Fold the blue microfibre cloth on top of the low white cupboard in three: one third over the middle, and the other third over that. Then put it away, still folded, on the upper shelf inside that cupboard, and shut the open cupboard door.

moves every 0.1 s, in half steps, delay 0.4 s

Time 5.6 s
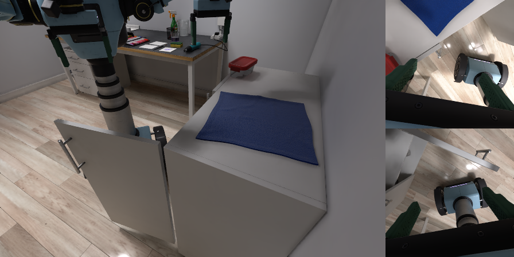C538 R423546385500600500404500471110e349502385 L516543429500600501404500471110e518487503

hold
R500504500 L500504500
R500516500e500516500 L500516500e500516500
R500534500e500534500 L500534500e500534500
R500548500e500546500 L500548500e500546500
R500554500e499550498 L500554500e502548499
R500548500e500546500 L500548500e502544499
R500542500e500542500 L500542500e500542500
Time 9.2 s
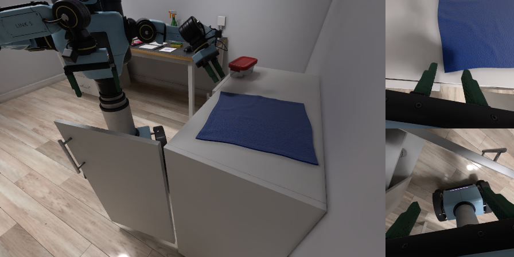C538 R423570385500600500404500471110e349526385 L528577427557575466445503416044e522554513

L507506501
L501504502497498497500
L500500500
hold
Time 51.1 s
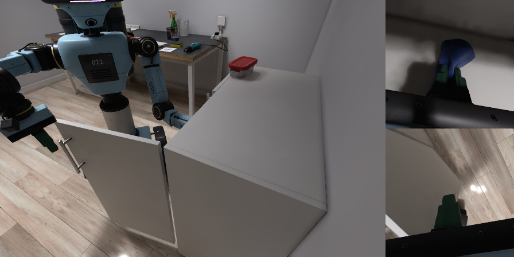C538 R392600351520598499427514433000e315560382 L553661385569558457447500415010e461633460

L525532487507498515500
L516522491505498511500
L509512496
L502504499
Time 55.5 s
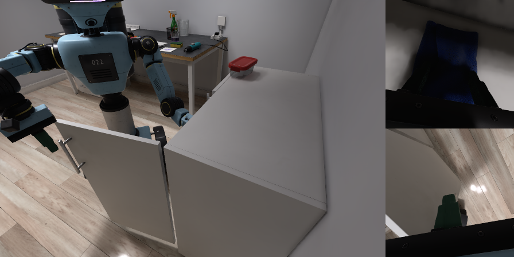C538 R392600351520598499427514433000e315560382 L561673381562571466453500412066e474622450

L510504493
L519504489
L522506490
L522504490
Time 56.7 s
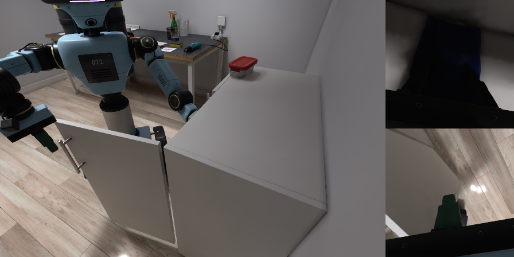C538 R392600351520598499427514433000e315560382 L568676378562570466453500412066e486609446

R538506492503488492500 L484460507
R553508496505486487500 L471446513500502500500
R563508502503484483500 L457438517499504498500
R570510508504482480500 L439442521498506496500
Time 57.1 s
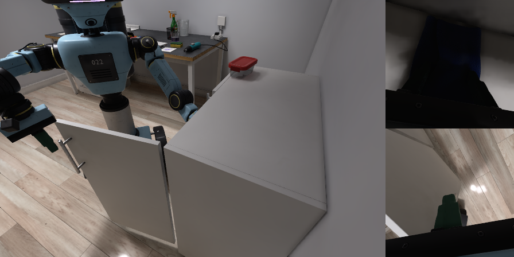C538 R392600351520598499427514433000e315560382 L569676378562570466453500412066e486609446

R578508513503482479500 L424454526498510495500
R573508515504482480500 L410468530497512493500
R559506513503486483500 L404476530496514491500
R538504507501492488500 L403482533495514494500
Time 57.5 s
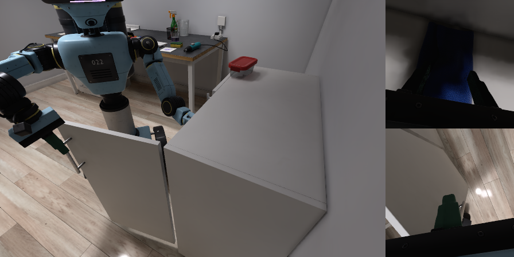C538 R402602350528596504436522426000e322563381 L563665380562570465452500413066e474621449

L404486539496516495500
R503500501 L406490545498516495500
R500500500500500500500 L409494552498516496500
L416498562500514500500e454526593
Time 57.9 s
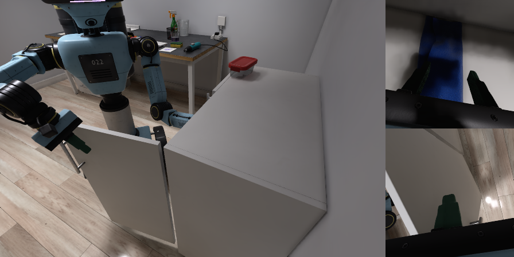C538 R417604352540591512450533420000e331567381 L545657387562566459444500417066e456633458

L423504572503516501500e467522603
Re497494499 L431508580504516505500e468512598
L440510586505514506500e468504594
L453510594508512507500
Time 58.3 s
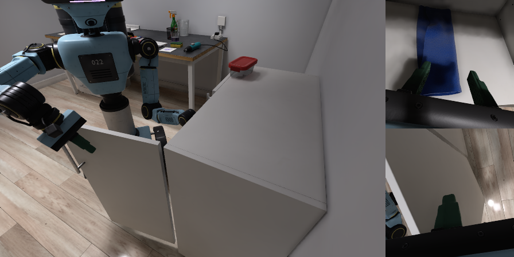C538 R419604353542590513452534419000e332568381 L525655396559564450435500424066e440640472

L463512598510512508500
L476514601511510510500
L487516607511506510500
L496516607511504510500
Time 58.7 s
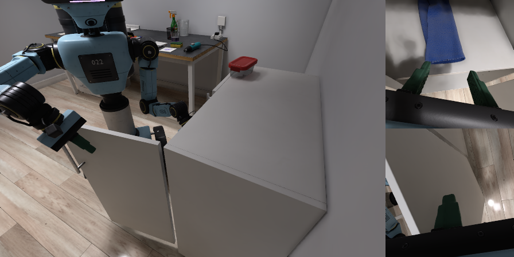C538 R419604353542590513452534419000e332567381 L510656413552566446428500431066e433643493

L504516606511504510500
L505514594510502508500
L504510577510502507500
L503506549507502506500
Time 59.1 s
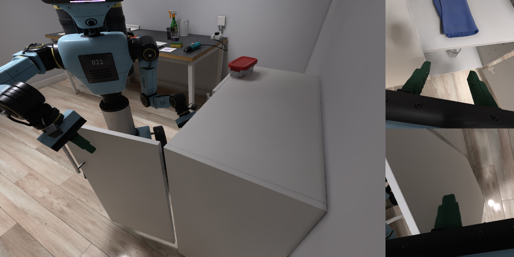C538 R419604353542590513452534419000e332567381 L504658435544574448423500436066e430641513

L504504523
hold
hold
hold
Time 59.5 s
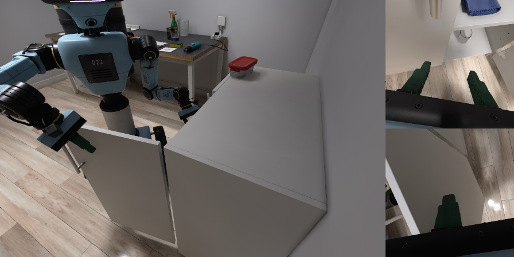C538 R419604353542590513452534419000e332567381 L505661455538580453422500438066e431636529

hold
hold
R498502501
R497502499
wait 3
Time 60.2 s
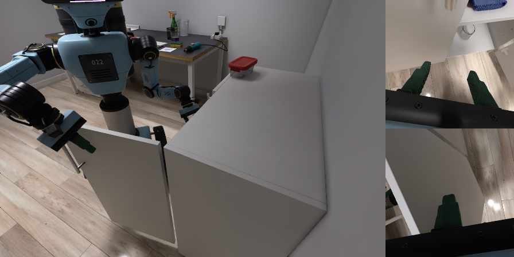C538 R419604353542590513452534419000e332567381 L505661457536581454422500438066e432635531

R505498511
R508498523
R512498536500498500500
R519500546499494498500
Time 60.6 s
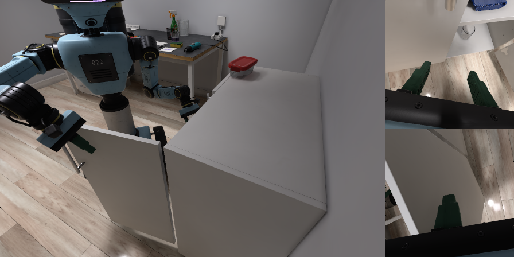C538 R419604353542590513452534419000e332568381 L505661457536581454422500438066e432635531

R531500558494486496500
R543498571490478493500
R558498575487474491500e525502502
R563500570485474487500e529502502
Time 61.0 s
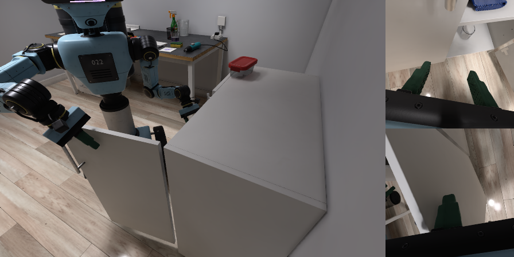C538 R421604358542590513453534419000e331568381 L505661457537581454422500438066e432635531

R569500565486474484500e535506504
R573498559488476483500
R580498551487480482500
R584498545489484481500
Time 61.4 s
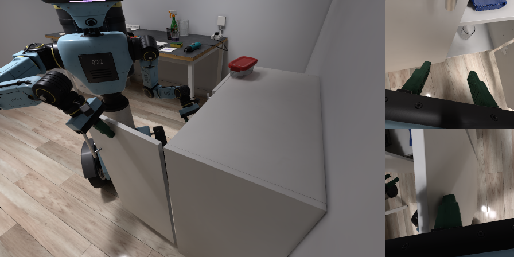C538 R431604372545589512468529410000e334569381 L505661457537581454422500438066e432635531

R587498537491488480500 L500500500
R589498528490490478500
R592496518490494478500
R593496511492498477500e558508522
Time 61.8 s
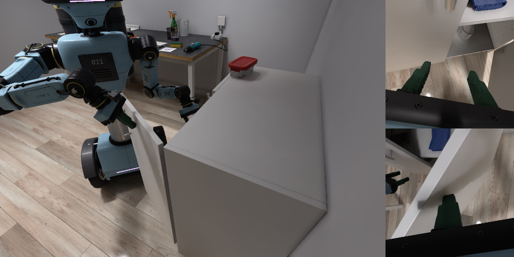C538 R447603384554584512486522403000e343570383 L505661457537581454422500438066e432635531

R587496502495502478500
R577496496495504478500
R564498491494506483500
R552500489495508485500
